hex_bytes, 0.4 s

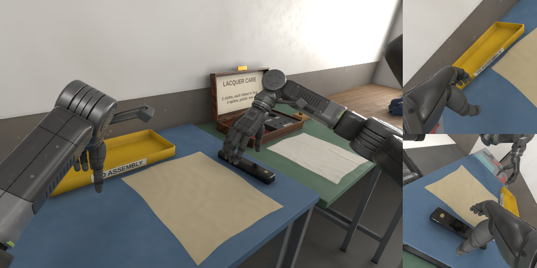R 167 375 687, 0 100 0, -72 0 -70, 96, tips 15 -11 123, 21 105 125, 4 105 125, -12 105 122, -28 103 103. L -208 345 486, -1 100 2, 52 2 -85, 70, tips 15 -4 125, 21 -89 125, 4 -90 125, -12 -90 122, -28 -92 108. Base. Camera 432, 3 42 91, 100 -8 0

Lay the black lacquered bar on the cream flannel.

8067EF98980080A81E4DD8028988007FF76F80480176B8008017588018067A283080080080080080080042B800800800800800800800800800800800800800800800800800800
